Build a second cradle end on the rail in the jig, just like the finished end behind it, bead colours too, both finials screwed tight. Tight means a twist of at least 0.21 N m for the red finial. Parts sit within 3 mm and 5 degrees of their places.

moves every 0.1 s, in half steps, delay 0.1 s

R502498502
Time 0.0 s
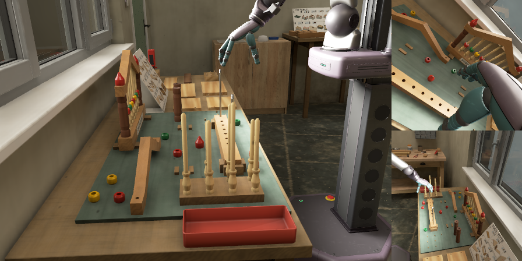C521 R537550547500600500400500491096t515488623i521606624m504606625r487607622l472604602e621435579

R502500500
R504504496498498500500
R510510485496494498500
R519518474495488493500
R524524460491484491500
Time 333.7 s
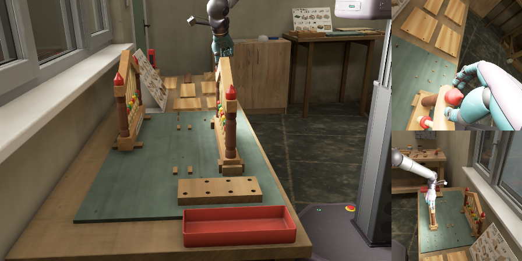C521 R521561590500599490521510597044t515517624i523576625m507576626r490540566l479539560e576455611

R502496498500358502500
R502498498500360502500
R500498498500370502500e554466546
R500498498500386502500t500505500i501496500m500494500
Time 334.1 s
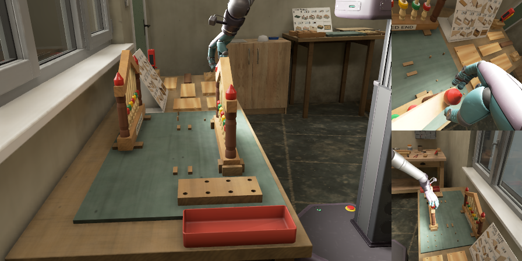C521 R522560590507599492433511573044t515517624i523576625m507576626r490540566l479539560e585446619

R500498498500424502500
Rt500505500i500496500m500494500
Rt500504500i500496500m500494500
Rt500504500i500496500m500494500
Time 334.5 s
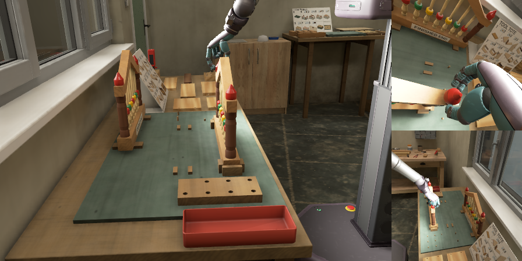C521 R522560590509599496408510538034t515522624i524572625m507570626r490540566l479539560e591443623

R502498500498500500500t500504500i500496500m500494500
Rt500504500i500496500m500494499
Rt500499500i500496500m500499499
Ri500496500
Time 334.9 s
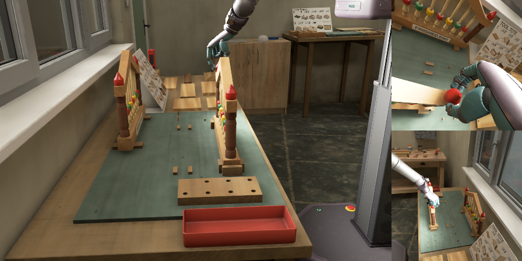C521 R522560590509599496408510538027t515525625i524567625m507565626r490540566l479539560e591442624

Ri500496500
Rt500505499i500499500m500497499
Rt501513497i499496499m499494498r500500498l500500498
Rt501519496i498493498m499491497r500500497l501500497
Rt501518496
R502500500502506500500i499492498m500490497r500500497l501501497e498508502
R502500500500534500500i499491497r500500497e488514496
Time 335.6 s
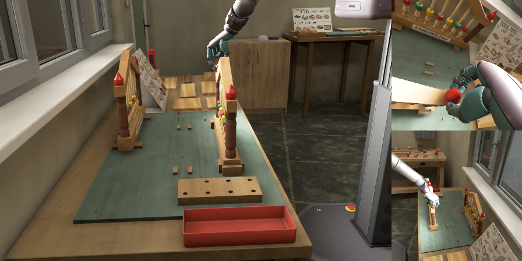C521 R522560590509599495408510538023t515527624i523565625m506565625r490540563l479539557e591442624

R502500500500568500500l501500498
R504500500500602500500t501518495m499490496r500500497l500500498
R504500500500624500500t501519495l500500498e447536458
R506500500500636498500t502520494m500489496r500501497l500500498
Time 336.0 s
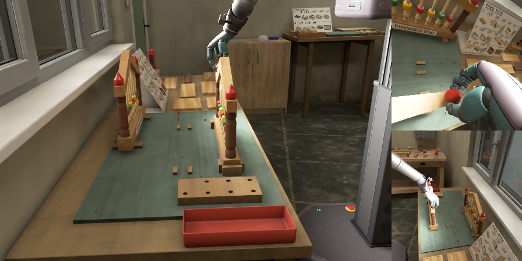C521 R521560590507599492425511565023t515526625i524564625m506564626r490540560l479540555e588445621

R506500500500640498500l500501498
R506500498500640498500
R506502498500642498500r499501499e459558463
R506502498500642498500
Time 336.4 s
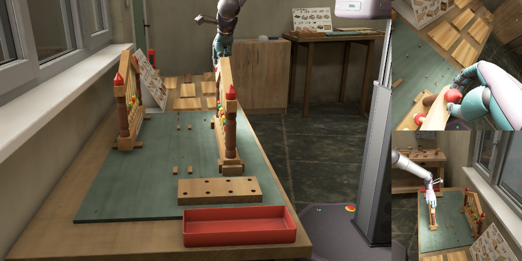C521 R522560590500599489497511599023t515526624i524564625m507564625r490541557l479541552e579452614

R506502498500642498500r500501499l500501499
R504500498500642498500
R504502498500642498500
R504500498500642500500r499501499
